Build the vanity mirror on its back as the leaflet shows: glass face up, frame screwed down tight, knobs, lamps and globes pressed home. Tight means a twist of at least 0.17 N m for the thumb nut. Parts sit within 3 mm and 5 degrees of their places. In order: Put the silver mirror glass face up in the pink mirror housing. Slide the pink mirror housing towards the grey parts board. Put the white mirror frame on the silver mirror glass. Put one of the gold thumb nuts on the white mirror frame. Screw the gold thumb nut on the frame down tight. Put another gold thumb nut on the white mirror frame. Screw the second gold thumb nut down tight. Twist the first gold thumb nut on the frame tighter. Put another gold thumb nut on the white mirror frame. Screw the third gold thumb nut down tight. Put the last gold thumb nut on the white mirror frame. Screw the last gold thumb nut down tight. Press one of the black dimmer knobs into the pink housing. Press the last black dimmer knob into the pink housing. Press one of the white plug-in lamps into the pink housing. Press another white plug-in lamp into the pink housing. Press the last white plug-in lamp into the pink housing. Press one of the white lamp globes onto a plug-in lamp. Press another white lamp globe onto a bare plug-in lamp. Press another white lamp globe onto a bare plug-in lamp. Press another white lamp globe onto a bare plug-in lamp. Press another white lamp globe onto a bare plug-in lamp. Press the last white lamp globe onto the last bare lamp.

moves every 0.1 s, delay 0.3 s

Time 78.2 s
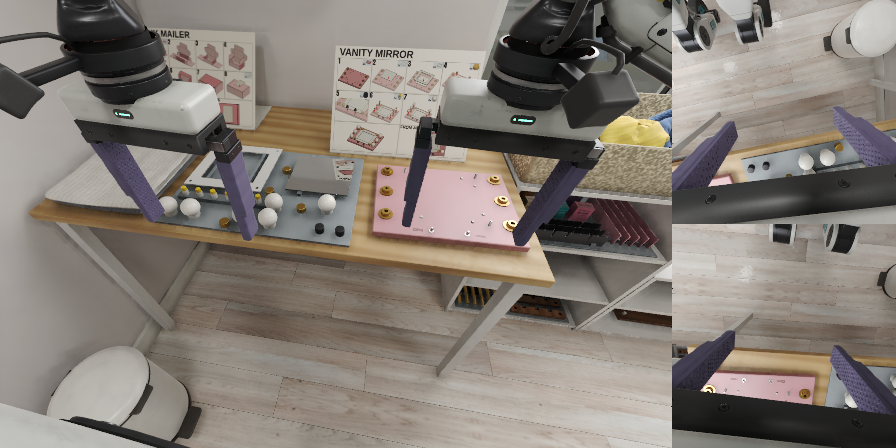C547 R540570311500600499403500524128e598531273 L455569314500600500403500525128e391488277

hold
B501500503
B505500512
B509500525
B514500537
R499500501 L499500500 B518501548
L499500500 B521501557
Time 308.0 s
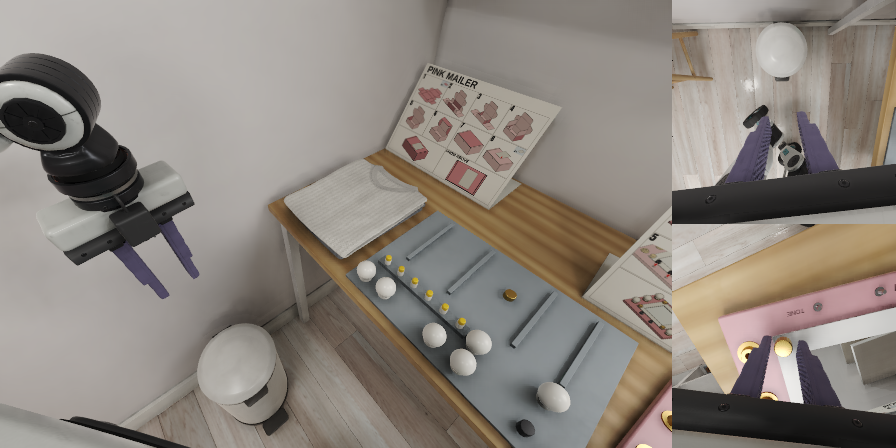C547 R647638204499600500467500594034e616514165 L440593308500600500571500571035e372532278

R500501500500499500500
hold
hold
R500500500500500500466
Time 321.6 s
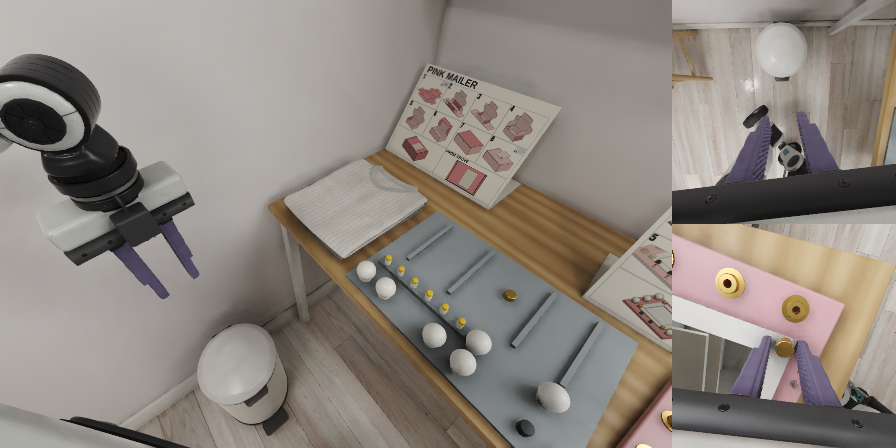C547 R648638204500600500434500425034e621504181 L440593308500600500571500571035e372532278

R500500500500447500500e498505490
R500501500500447500500e497505491
R500500500500446500500e497505492
R500500500500446500500e497505492
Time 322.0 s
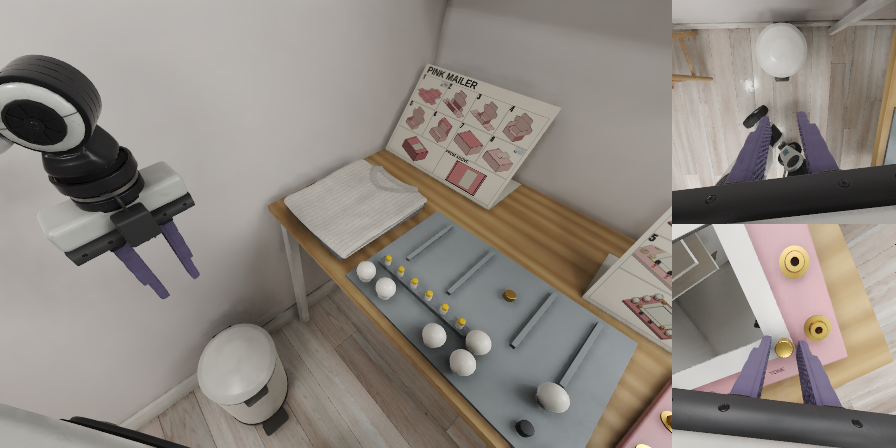C547 R648639205500600500520500402034e619508175 L440593308499600500571500571035e372532278

R501500500501447500500e498505492
R500500500500447500500e498504493
R500500500500447500500e499504494
R500500500500447500500e498505494
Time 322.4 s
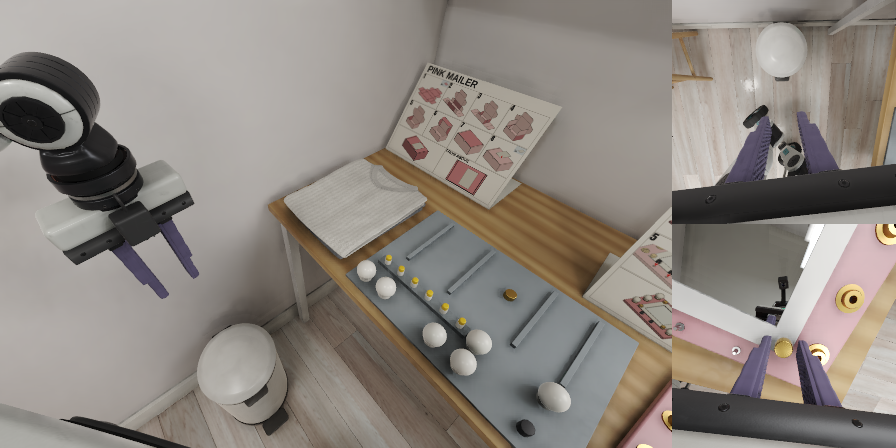C547 R648638205500600501585500448034e618510171 L440593308500600500571500571035e372532278

R501500500500447500500
R500500500500447500500
R500500500500447500500
R499500500500446500500
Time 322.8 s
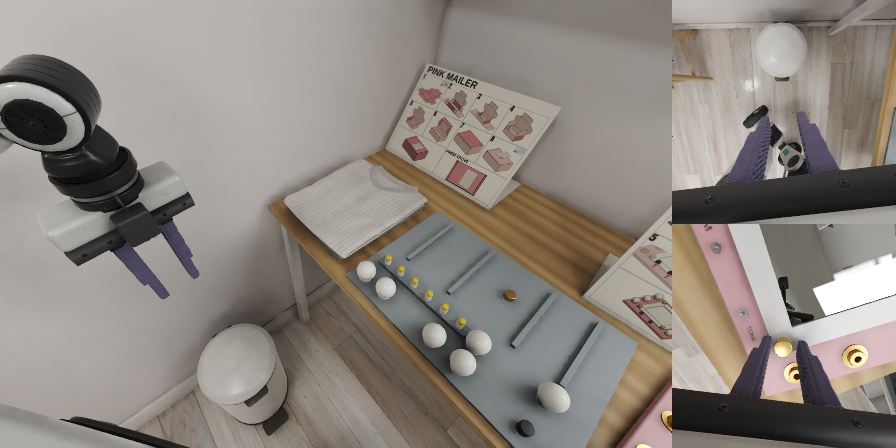C547 R647638205500600501599500517034e618511169 L440593308499600500571500571035e372532278

R499500500500446500500e498505494
R500500500500447500500e498506494
R500500500500447500500e499504496
R500500500499447500500e499503496
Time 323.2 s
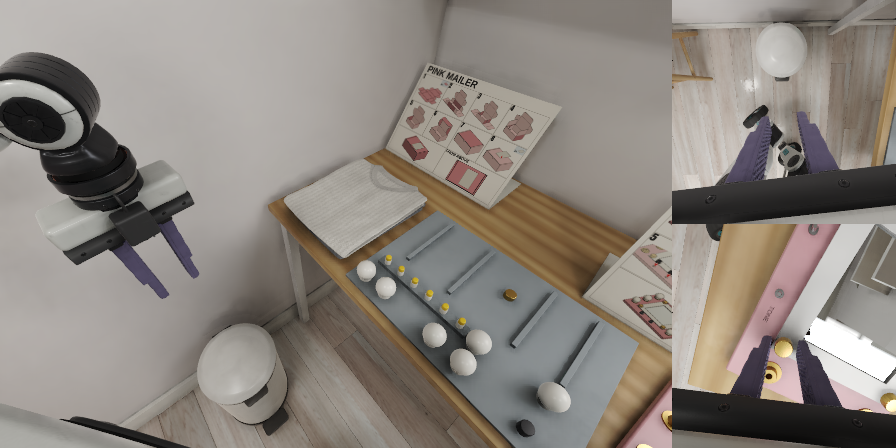C547 R647638204500600500546500589034e617513167 L440593308500600500571500571035e372532278

R500500500500447500500
R500500500500446500500
R500500499500459500500
R500500500500481500500
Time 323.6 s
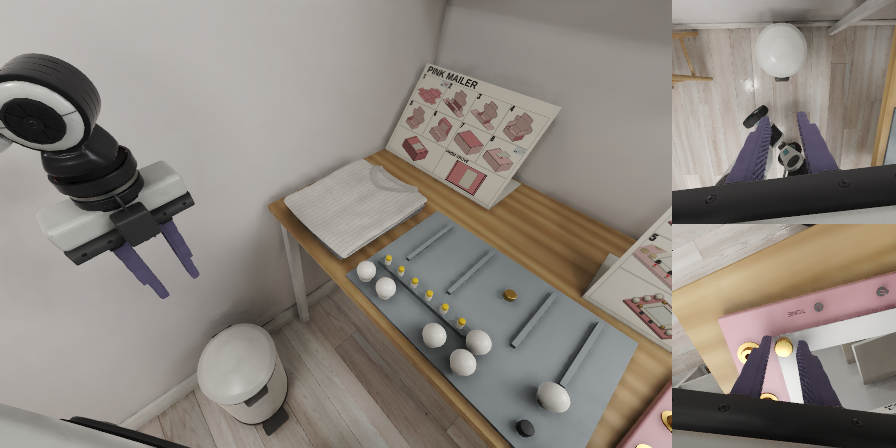C547 R647639204499600500467500594034e616515165 L440593308499600500571500571035e372532278

hold
hold
R500500500500500500466
hold
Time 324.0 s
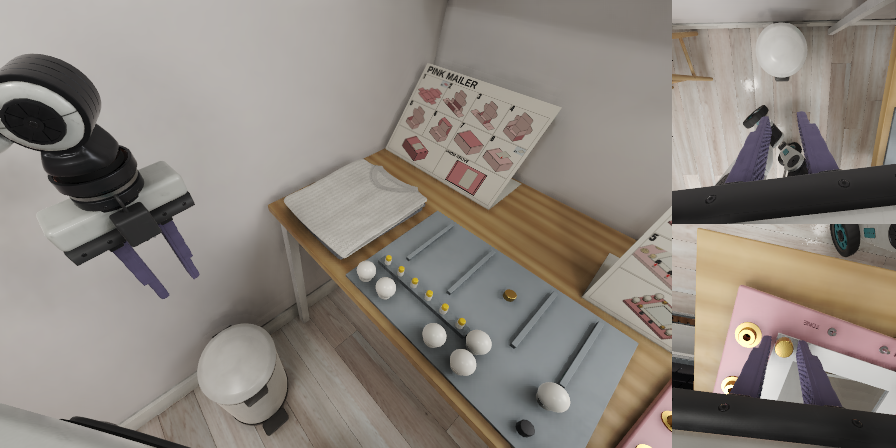C547 R647638204500600500434500575034e616515165 L440593308499600500571500571035e372532278

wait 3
R500500500
hold
hold
R500500500500523500500
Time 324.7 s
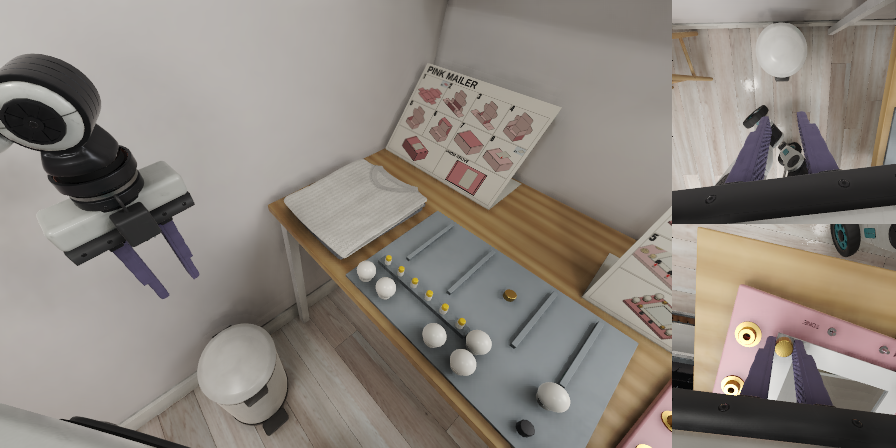C547 R647638204500600500434500575023e616515165 L440593308499600500571500571035e372532278

R500500500500546500500e501499502
R500500500500554500500e501499502
R500500500500554500500e502498503
R500500501500554500500e502498504
R500500501500554500500
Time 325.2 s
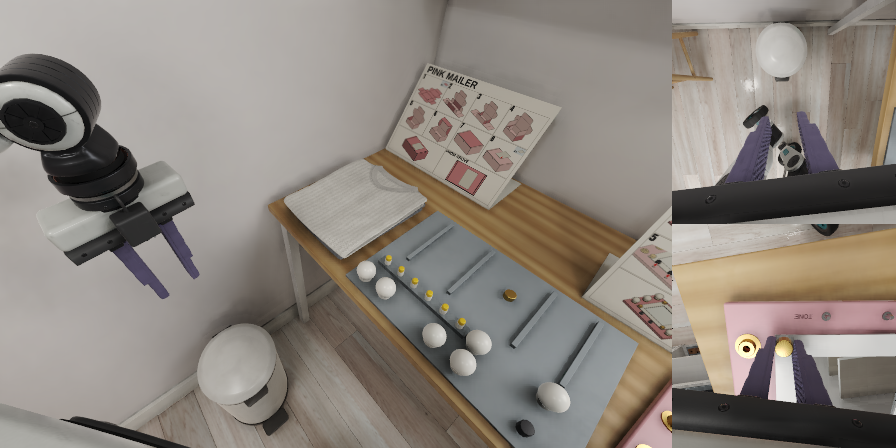C547 R647639204500600500473500596023e616515165 L440593308499600500571500571035e372532278

R500500501500554500500
R500500501500554501500
R500500501500554501500e502498504
R500500501500554500500e501498504
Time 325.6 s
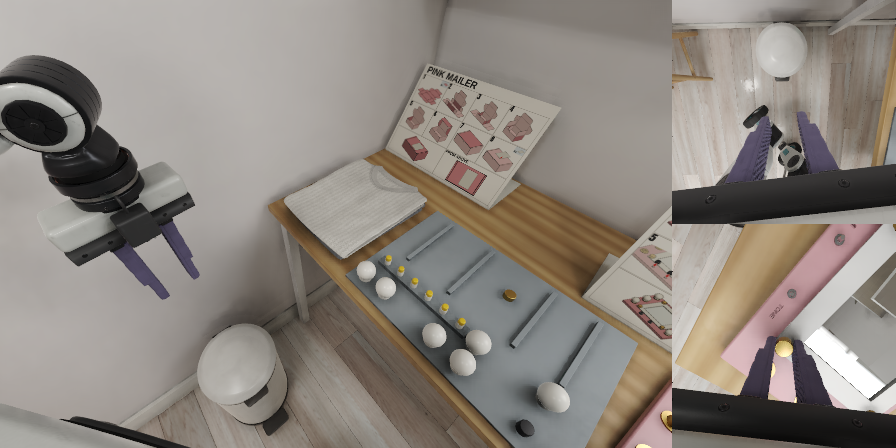C547 R647639204500600500553500585023e617513167 L440593308499600500571500571035e372532278

R501500501500554500500e502497505
R501501501500554500500e502497505
R501501501500554500500
R501500501500554500500
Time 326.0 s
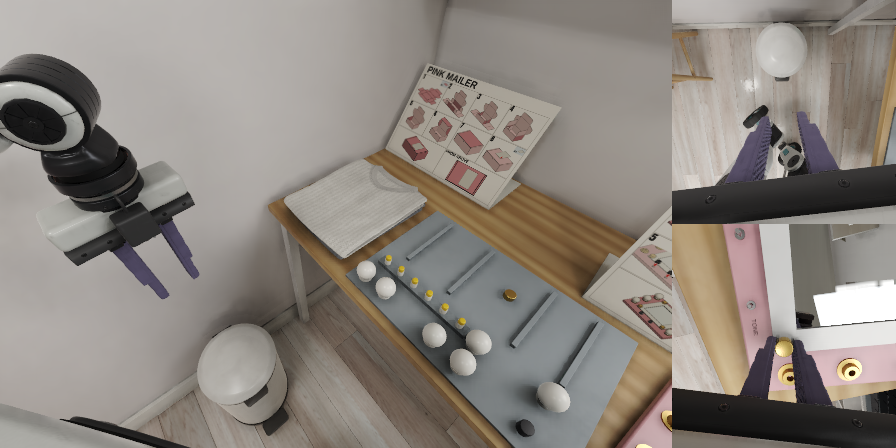C547 R647639205500600501600500508023e618511169 L440593308500600500571500571035e372532278

R501500501500554500500
R501500501500554500500
R501500501500554500500e502497506
R501500501500554500500e502497505
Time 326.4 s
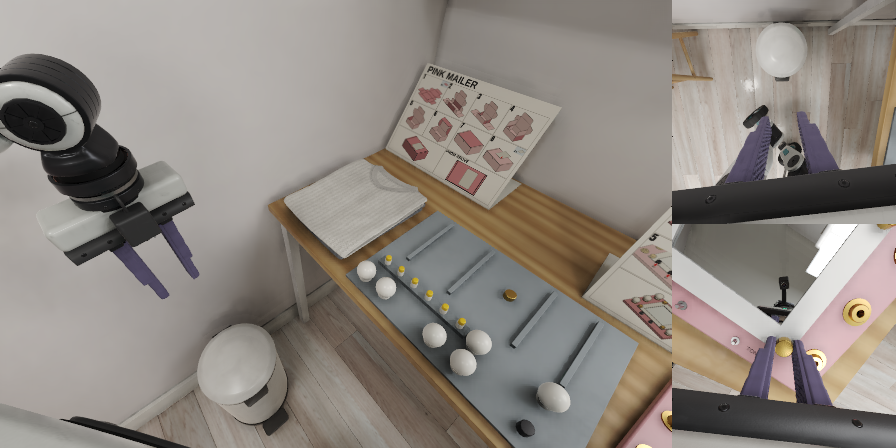C547 R647639205500600500573500432023e619509173 L440593308499600500571500571035e372532278

R501501501500554499500e502496508
R501501500500551499500
R501501500500532500500
hold
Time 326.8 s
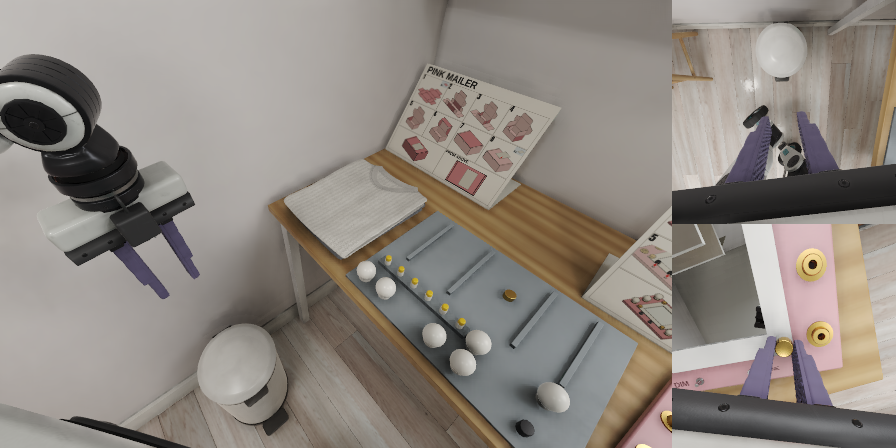C547 R648639205500600500499500400023e620507176 L440593308499600500571500571035e372532278

hold
R501501500500519500500
R501501500500535500500
R501501500500525500500
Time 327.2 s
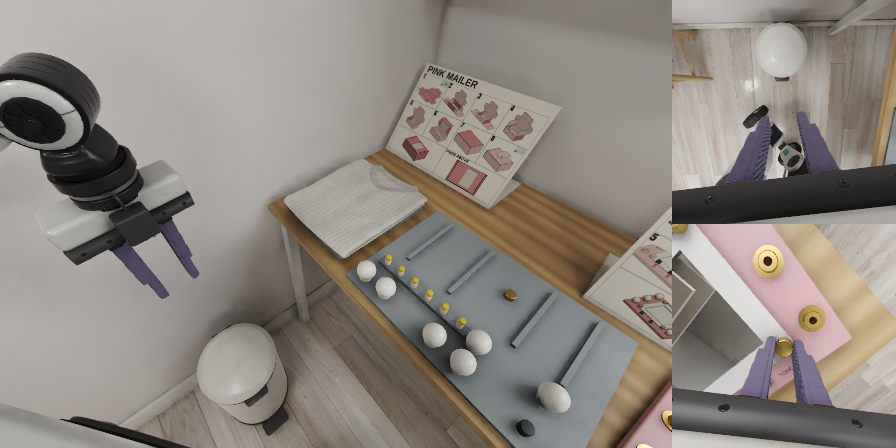C547 R648638205500600500471500404023e620506177 L440593308500600500571500571035e372532278

R501501500500509500500
hold
hold
R501501500500519500500
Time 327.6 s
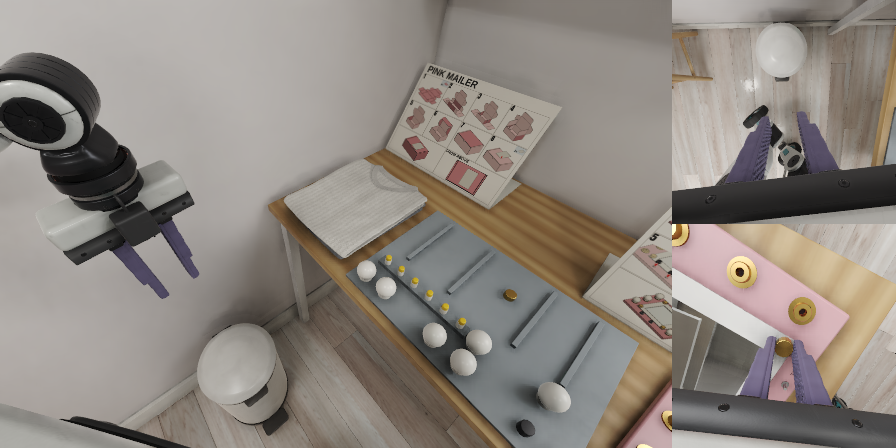C547 R648638205500600500440500420023e620505179 L440593308500600500571500571035e372532278

R501501500500535500500
R501501500500525500500
Re501500500
R501501500500501500500
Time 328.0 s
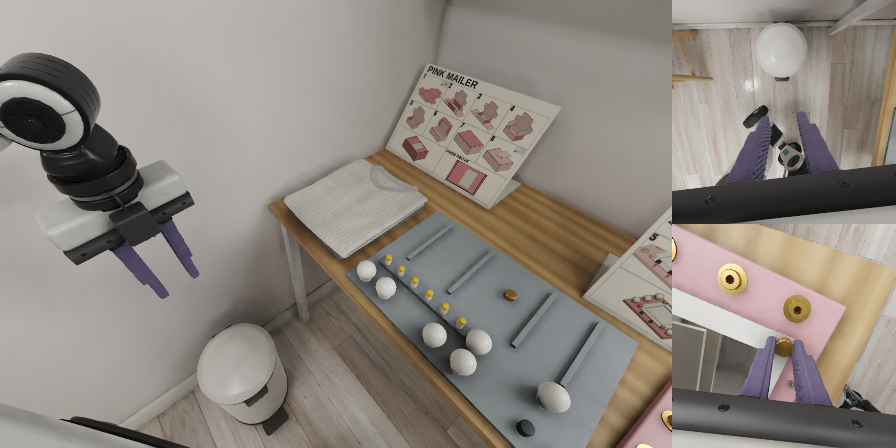C547 R648638204500600500421500439023e621504182 L440593308500600500571500571035e372532278

hold
R501501500500503500500
R501501500500519500500
R501501500500533500500
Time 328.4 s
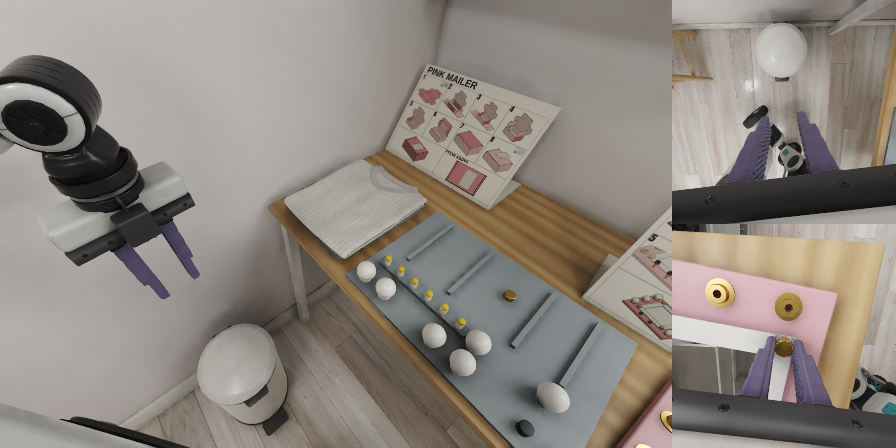C547 R648639205500600500416500446023e621505182 L440593308500600500571500571035e372532278

R501501499499524500500
R501501500499509500500
hold
hold
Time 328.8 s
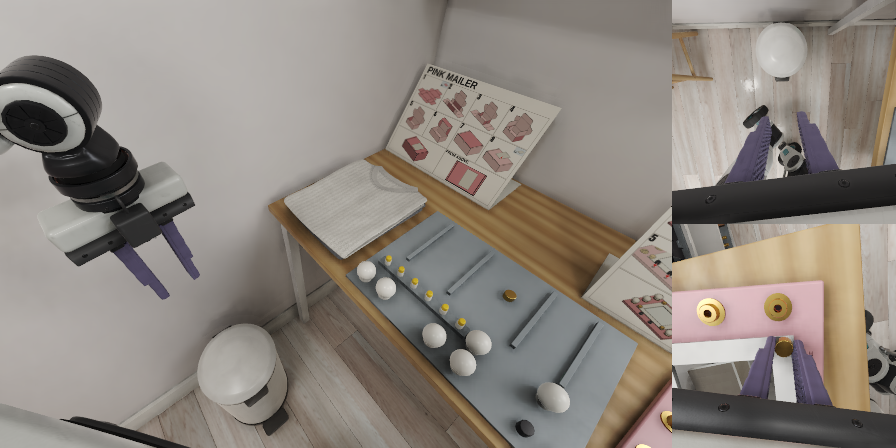C547 R648639204500600500403500474023e622504184 L440593308500600500571500571035e372532278

R500501500501519500500e500499501
R500501500501535500500e500498506
R500501500500525500500e501498506
R500501500499509500500e501500503
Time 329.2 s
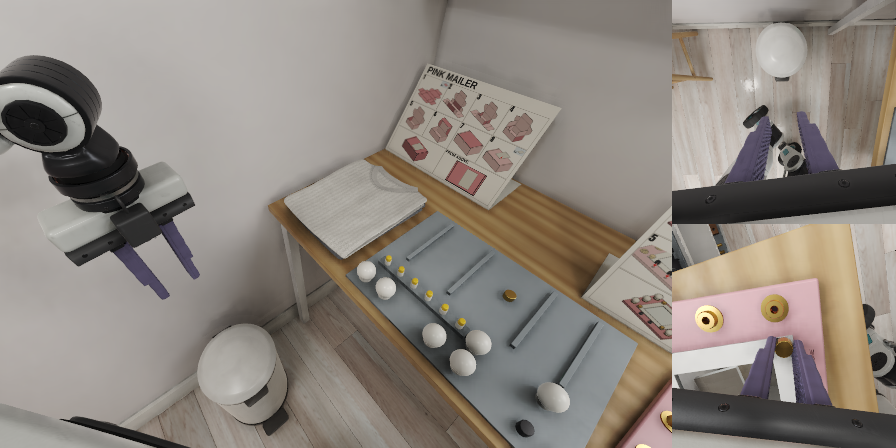C547 R648639204500600499402500482022e622503185 L440593308500600500571500571035e372532278

hold
hold
R500500500500520500500
R500501500500536500500
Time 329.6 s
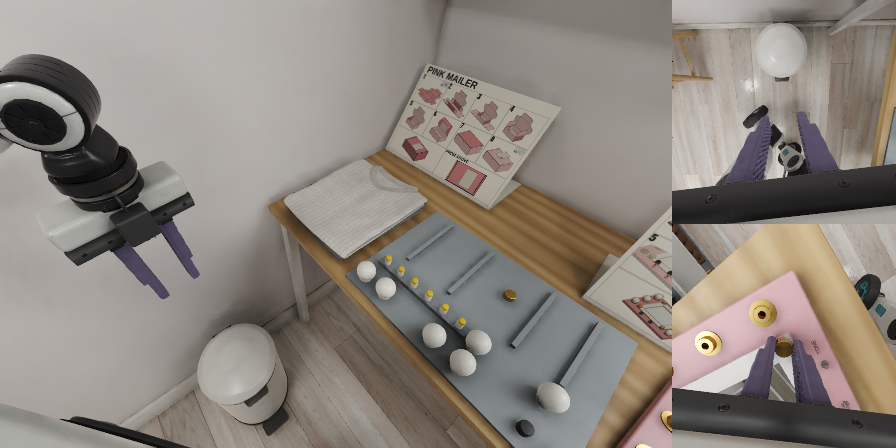C547 R648639204500600499401500511022e622502187 L440593308500600500571500571035e372532278

R500501500500526500500
R500500500500510500500
hold
hold
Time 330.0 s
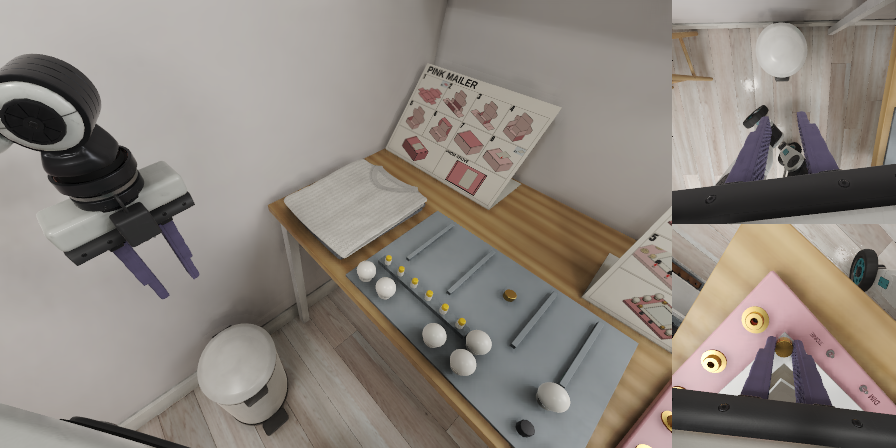C547 R648639204500600499410500543022e623502190 L440593308500600500571500571035e372532277

R500500500500501500516
hold
hold
hold
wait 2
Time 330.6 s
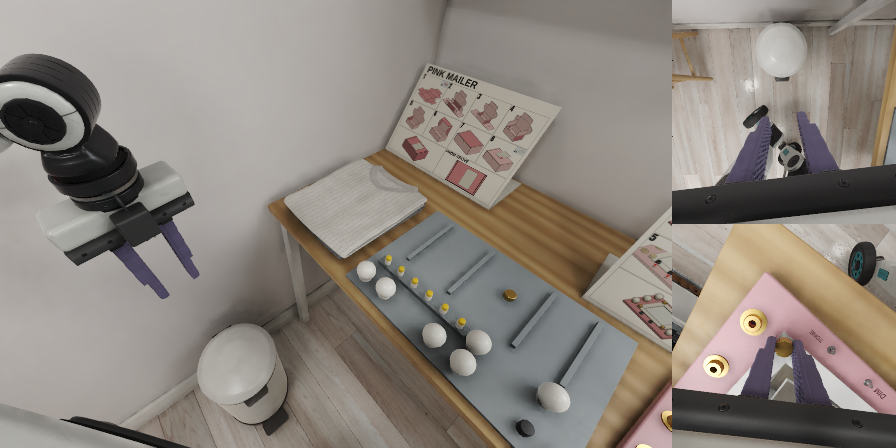C547 R648639204500600499410500545022e622501191 L440593308499600500571500571035e372532278

hold
Re499502492
Re498504487
Re498505486
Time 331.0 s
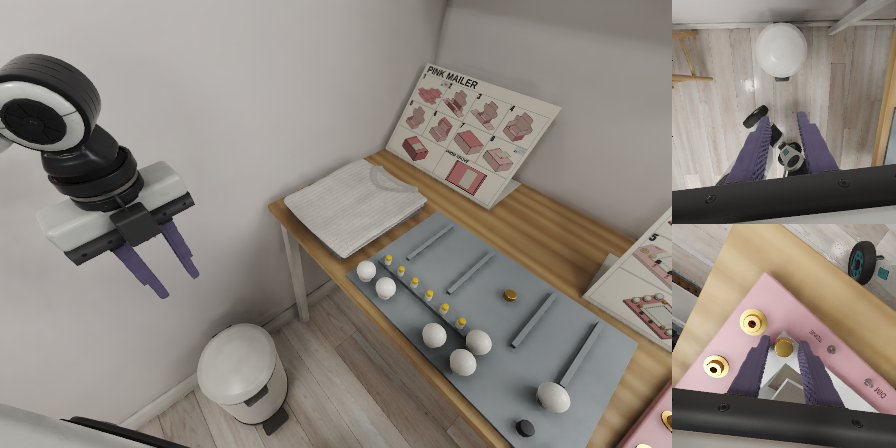C547 R648639204500600499411500545038e622501191 L440593308499600500571500571035e372532278

Re498505486
Re498505486
Re498506486
R500498500e497504487
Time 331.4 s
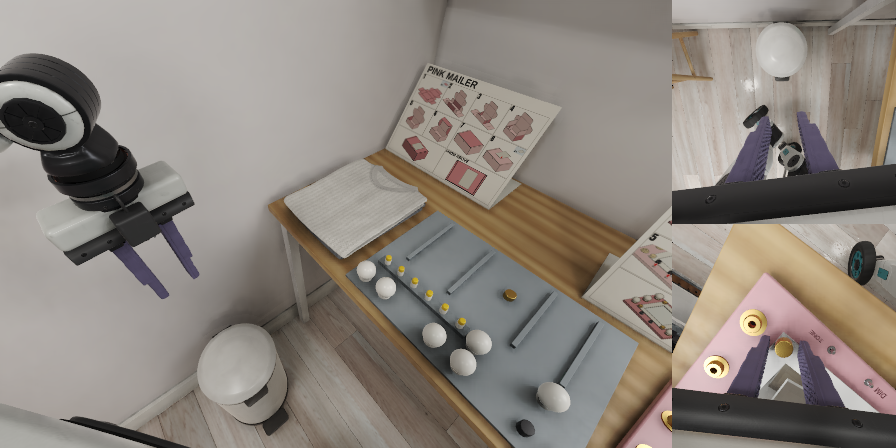C547 R648639204500600499411500545038e621503184 L440593308500600500571500571035e372532278

R500493500e495498491
R499486500
R499479502
R497478506500497500500
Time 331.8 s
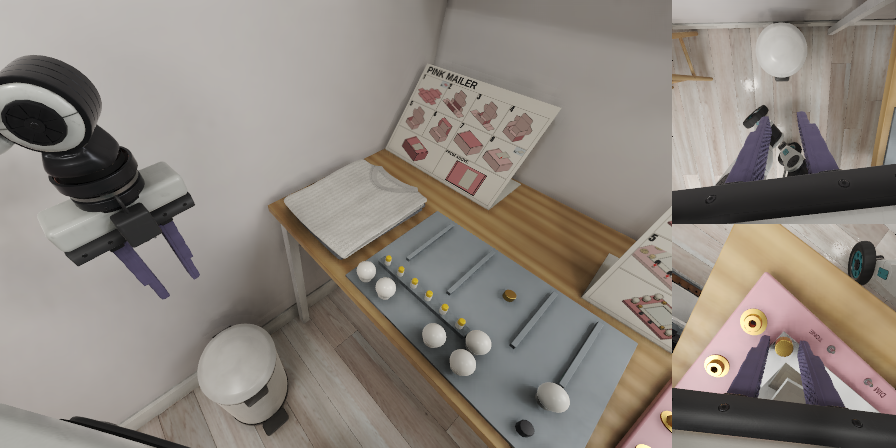C547 R648638204500600499411500545038e620505179 L440593308499600500571500571035e372532278

R495484512500491500500
R493492517500486500500
R491497521500483501500
R489499523500482501500
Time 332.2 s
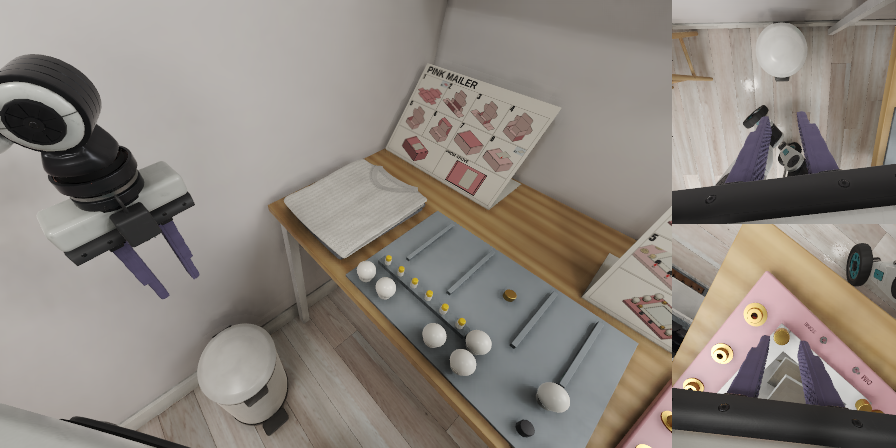C547 R646629207501600499408501539038e616499178 L440593308499600500571500571035e372532278

R489500525500482500500
R489501525500482500500e505507503
R490501524501482500500
R490500524501482500500
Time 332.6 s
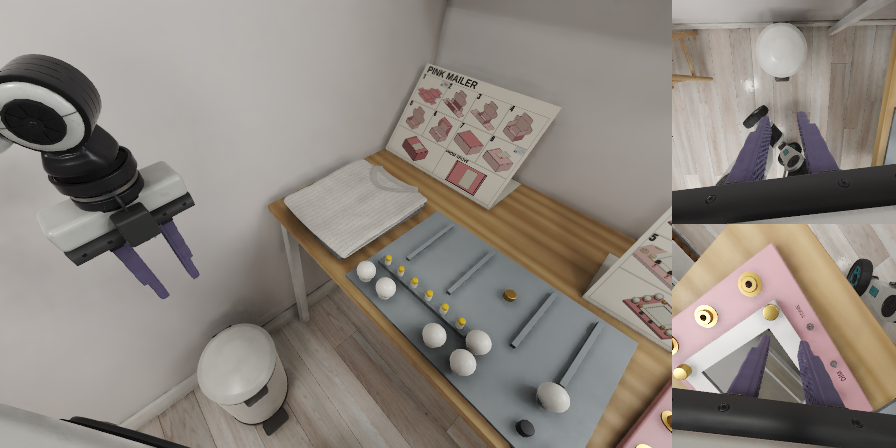C547 R643628216500600499401500517038e617499180 L440593308499600500571500571035e372532278

R489499524500482500500
R489499524500482500500
R489500524500482500500
R490500524500482500500
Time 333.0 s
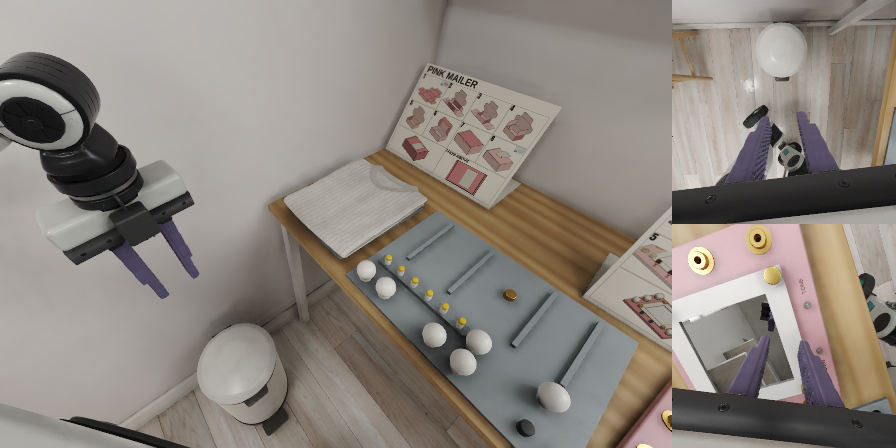C547 R638628228500600499401500485038e620503182 L440593308499600500571500571035e372532278

R490500524500482500500
R489500525500482500500
R489501525500482500500
R489501524501482500500
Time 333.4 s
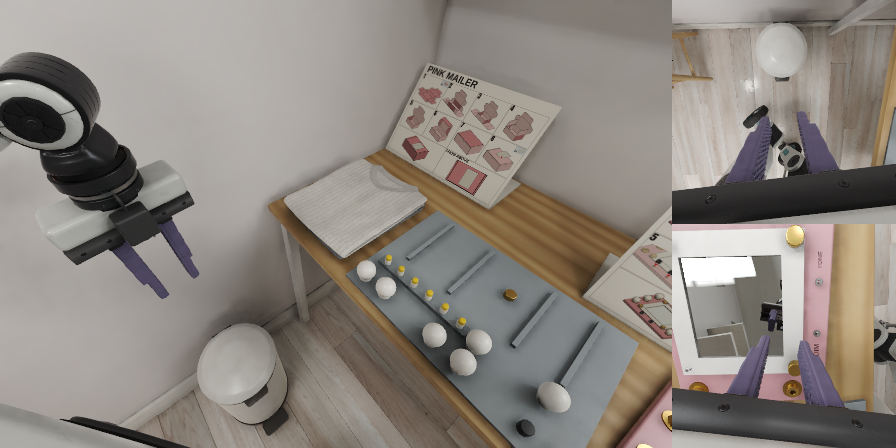C547 R634628237501600499408500462038e623506185 L440593308499600500571500571035e372532278

R489500524501482500500
R489500524500482500500
R490500524500482500500
R490500524500482500500
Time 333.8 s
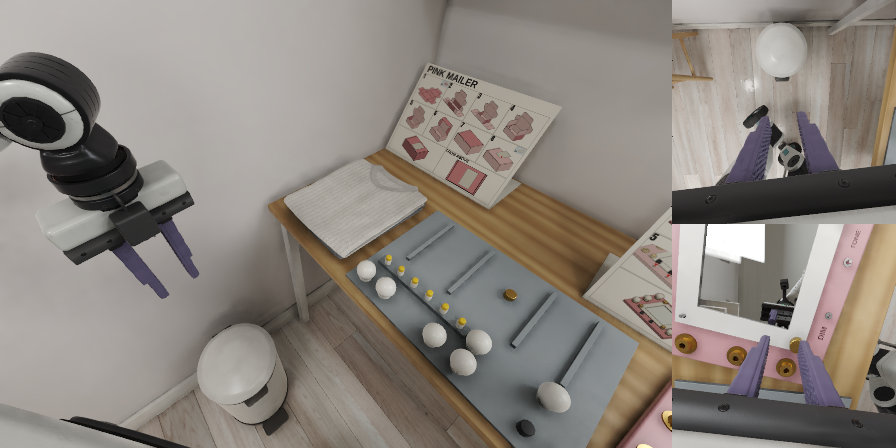C547 R628628250501600500424501435038e628517188 L440593308499600500571500571035e372532278

R490500524500483500500
R490500525500482500500
R490500525500482500500
R490500525500482500500
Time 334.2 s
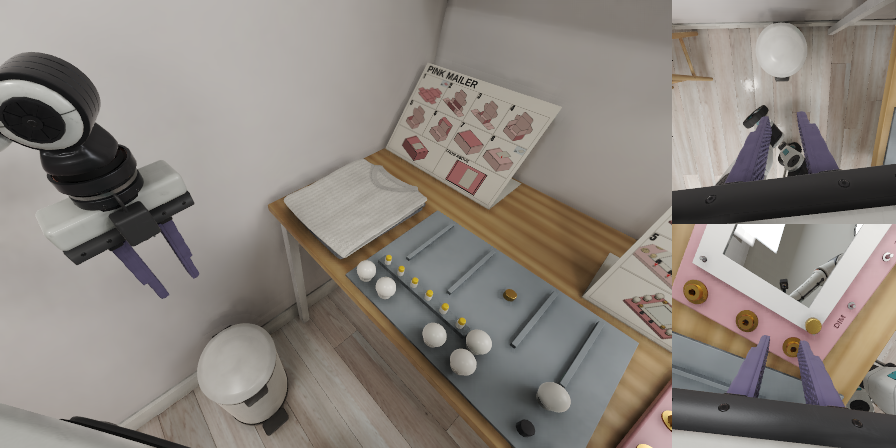C547 R624628261501600500445500416038e631530192 L440593308499600500571500571035e372532278

R490500525501482500500
R489500525501482500500e497530520
R489501524500482500500
R489501524500482499500
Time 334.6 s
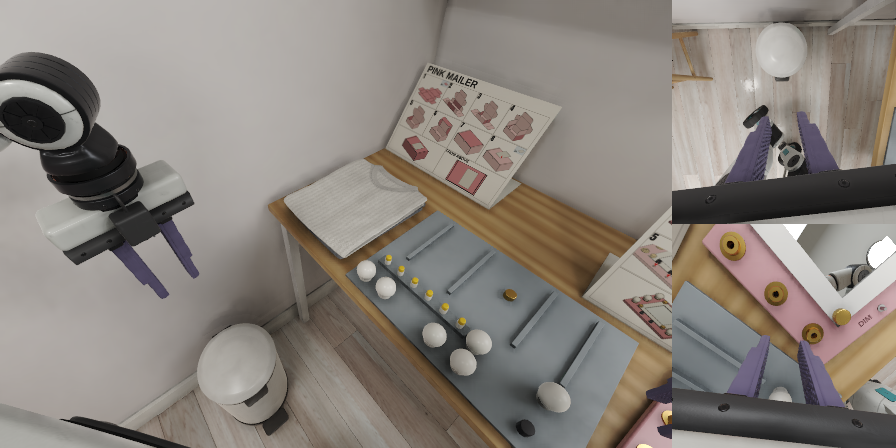C547 R620628272500600500471500404038e631548198 L440593308499600500571500571035e372532278

R490500524500482499500
R490499524500482500500
R489500524500482500500
R489500524501482500500
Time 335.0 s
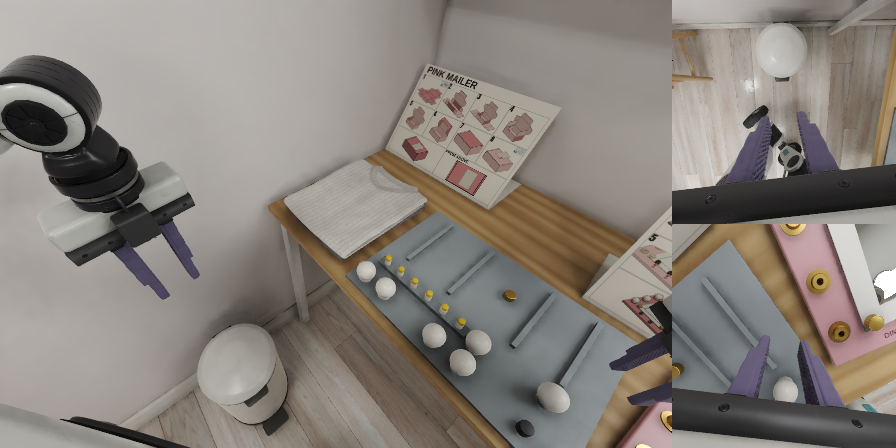C547 R615628281501600500495500400038e630558206 L440593308499600500571500571035e372532278

R489500524501482500500
R490500524500483500500
R489500524500483500500
R489500524501482500500
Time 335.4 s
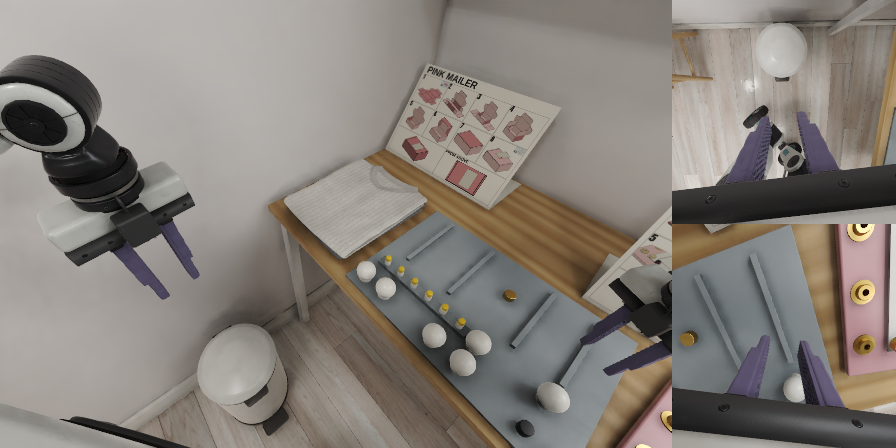C547 R610628294500600500527500404038e626566220 L440593308499600500571500571035e372532278

R489500524501482500500
R490500525500482500500
R490500525500482500500
R490500524501482499500
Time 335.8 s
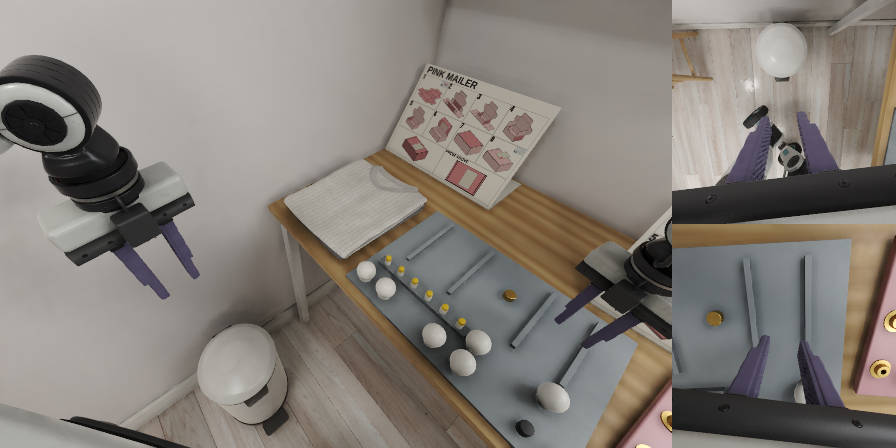C547 R605628304500600500552500414038e622569232 L440593308499600500571500571035e372532278

R490500524501482499500
R489500524501482500500
R489500524501482500500
R490501523501483500500
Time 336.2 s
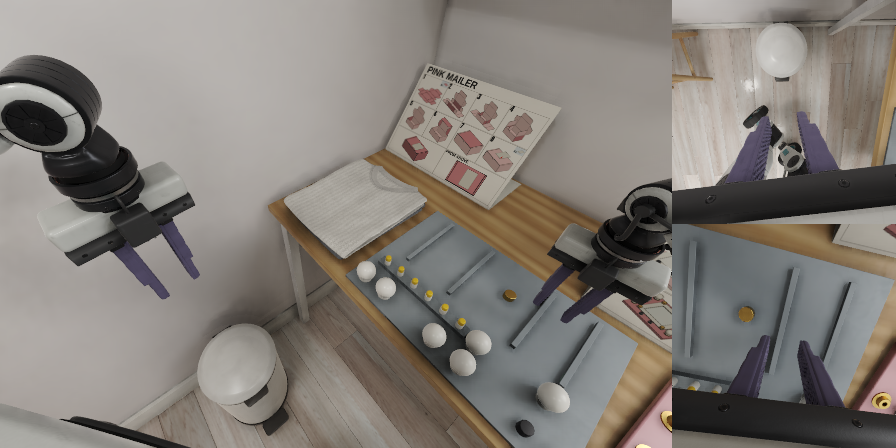C547 R601628315501600500574500432038e617569243 L440593308499600500571500571035e372532278

R491501520500484500500
R493503515500487500500
R496506510501493500500
R498507504
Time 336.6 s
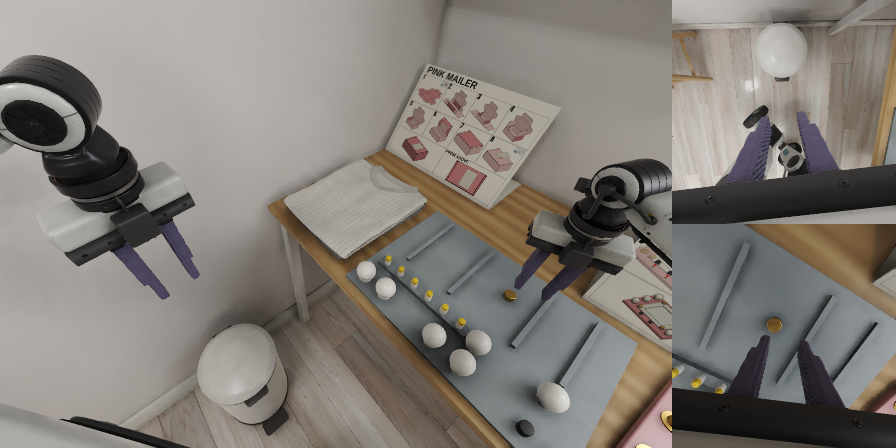C547 R597628324500600500587500452038e613569250 L440593308499600500571500571035e372532278

R499504501
hold
hold
R500504500
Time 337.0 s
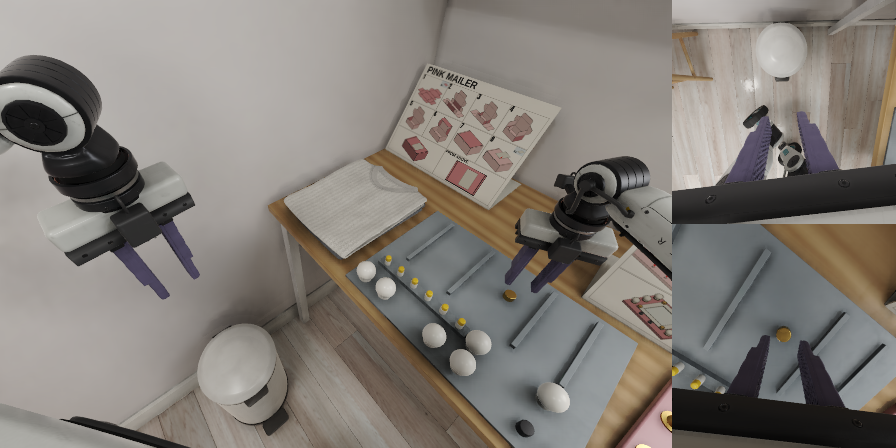C547 R595631328500600501592500460038e610568254 L440593308499600500571500571035e372532278

R500508501
R500512501
R500515501
R500515501
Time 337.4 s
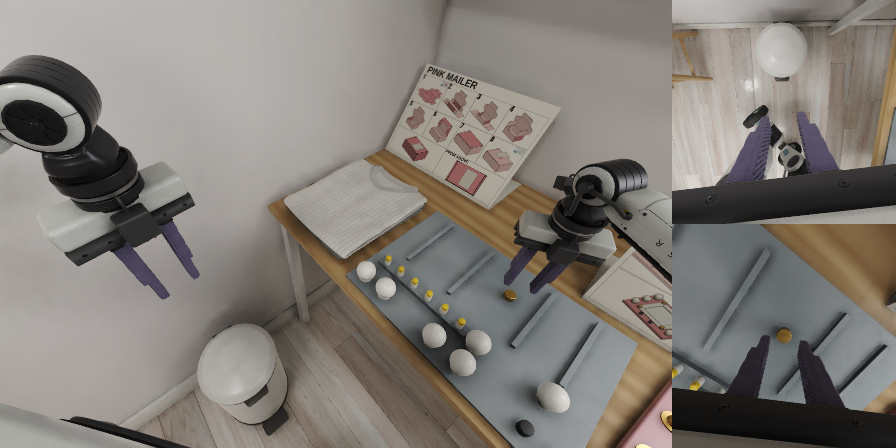C547 R595632328500600501592500460038e610569254 L440593308499600500571500571035e372532278

R500513500
R500512500
R500512500
R500510500
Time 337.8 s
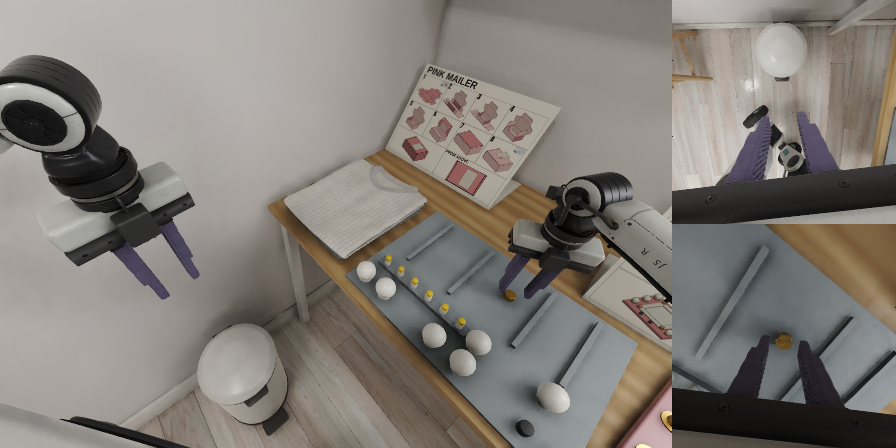C547 R596639328500600501592500460038e608571254 L440593308499600500571500571035e372532278

R500507500
hold
hold
hold
